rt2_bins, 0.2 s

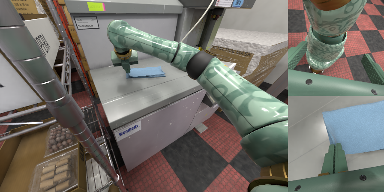R 742 -220 893, 45 -24 -86, -38 -92 6, 1. L 153 354 874, -38 -75 -53, -91 40 9, 110. Camera 271 -43 1123, 67 -39 -63, -51 -86 0

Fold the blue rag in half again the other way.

0 129 132 128 131 126 125 250 128 128 128 128 128 128 0
